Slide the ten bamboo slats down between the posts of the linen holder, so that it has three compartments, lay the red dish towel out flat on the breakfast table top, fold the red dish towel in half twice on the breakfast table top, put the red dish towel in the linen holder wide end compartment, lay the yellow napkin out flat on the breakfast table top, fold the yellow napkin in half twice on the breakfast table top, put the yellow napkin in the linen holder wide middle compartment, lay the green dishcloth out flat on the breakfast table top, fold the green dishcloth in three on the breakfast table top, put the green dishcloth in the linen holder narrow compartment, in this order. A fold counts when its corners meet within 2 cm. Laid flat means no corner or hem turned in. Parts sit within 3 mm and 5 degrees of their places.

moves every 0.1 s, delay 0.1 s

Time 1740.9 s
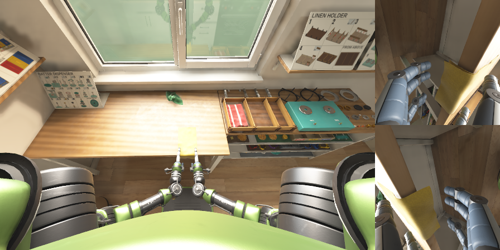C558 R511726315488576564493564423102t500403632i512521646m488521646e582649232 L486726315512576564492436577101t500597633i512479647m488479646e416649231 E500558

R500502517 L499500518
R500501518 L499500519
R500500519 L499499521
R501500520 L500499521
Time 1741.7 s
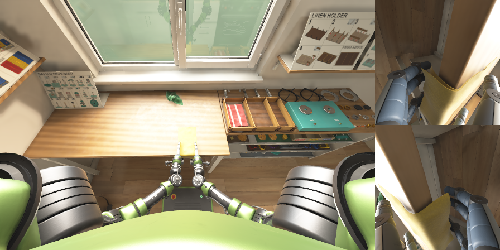C558 R511727326488576564493564423102t500403632i512521646m488521646e574651230 L486726327512576564492436577101t500597633i512479647m488479646e424651229 E500558

R499497506 L500497508
R499495503 L500495504
R500492500 L500492501
R501490498 L500490499
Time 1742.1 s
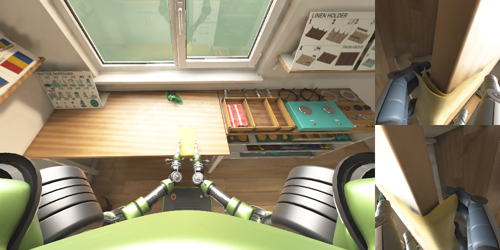C558 R511726328488576564493564423102t500403632i512521646m488521646e572651230 L486725330512576564492436577101t500597633i512479647m488479646e426651229 E500558

R501491496 L500491496
R501493493 L500493492
R500494490 L499494487
R500495489 L499495484
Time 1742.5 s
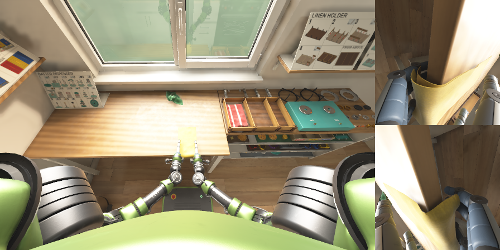C558 R511723327488576564493564423102t500403632i512521646m488521646e574651229 L486723329512576564492436577101t500597633i512479647m488479646e425651228 E500558

R499495489 L499494485
R499494490499500500500 L500493487499500500500
R500493490 L500493489
R501492490498500500500 L500491490498500500500
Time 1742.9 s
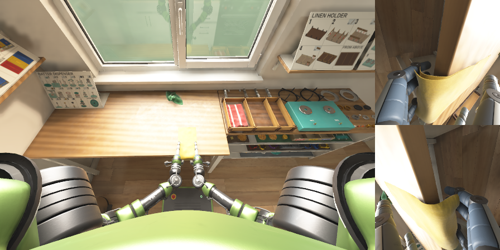C558 R511721324488576564493563423102t500403632i512521646m488521646e576650229 L485721324512576564492437577101t500597633i512479647m488479646e421650227 E500558

R501491492 L500491491
R500490493498500500500 L500490491498500500500
R500490494 L500491492
R500490494498500500500 L500490493498500500500
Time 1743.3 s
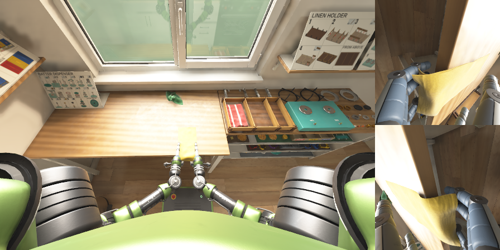C558 R511719321488577562493562422102t500403632i512521646m488521646e579649228 L485718321512577562492438578101t500597633i512479647m488479646e418649226 E500558

R500489495498500500500 L500489494498500500500
R500489497497500500500 L500488495497501500500
R500488498497499500500 L500487496497501500500
R500487499497499500500 L500486498497501500500
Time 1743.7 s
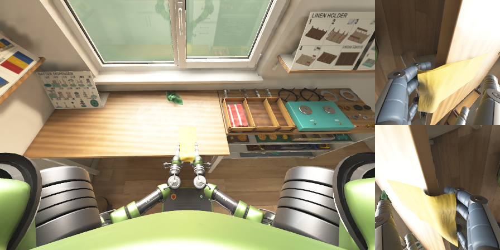C558 R511716320488579560493560420102t500403632i512521646m488521646e581648227 L485715319512579560493440580101t500597633i512479647m488479646e416648226 E500558

R500486500 L500485499
R501484501498500500500 L500485500498500500500
R501485501 L500486500
R500487501 L500488500
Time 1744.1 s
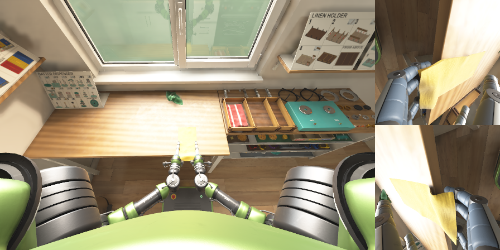C558 R511711320488580558493558419102t500403632i512521646m488521646e582648225 L485710319513580558493442581101t500597633i512479647m488479646e414647224 E500558

L500492500
R500495500
R500498500
hold
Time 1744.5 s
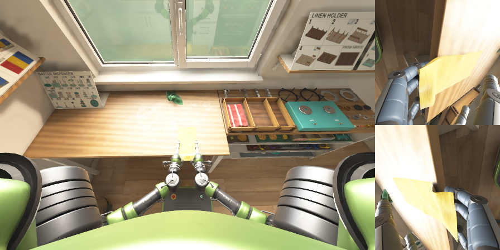C558 R511709320488581558493557418102t500403632i512521646m488521646e583647225 L485708319513581558493443582101t500597633i512479647m488479646e414647223 E500558

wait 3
R500500498
R500499497
R500499496
R500499495
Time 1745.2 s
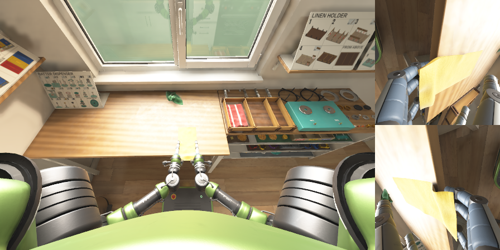C558 R511708320488581558493557418102t500403632i512521646m488521646e583647225 L485708319513581558493443582101t500597633i512479647m488479646e414647223 E500558

hold
hold
hold
hold
Lt500485510i500502500m500502500
